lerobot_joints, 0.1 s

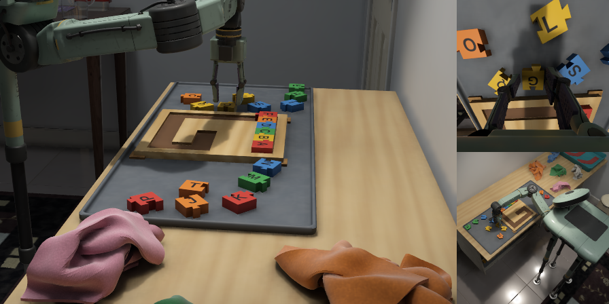R joints 22 100 -86 107 -79 91 -1, 629 255 47, 0 0 -100, 100 -6 0, 47. Torso joints 556. Base. Camera 826 -1457 517, -11 93 -34, 99 12 1
{"j1.pos": 22.3, "j2.pos": 100.3, "j3.pos": -85.9, "j4.pos": 107.3, "j5.pos": -78.9, "j6.pos": 90.6, "j7.pos": -1.2, "grip.pos": 40, "t1.pos": 555.6, "forward.pos": 0.0, "left.pos": 0.0, "turn_left.pos": 0.0}

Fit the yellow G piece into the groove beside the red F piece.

{"j1.pos": 22.1, "j2.pos": 99.7, "j3.pos": -86.7, "j4.pos": 107.4, "j5.pos": -79.7, "j6.pos": 90.0, "j7.pos": -1.1, "grip.pos": 40, "t1.pos": 555.6, "forward.pos": -0.1, "left.pos": 0.0, "turn_left.pos": 0.0}
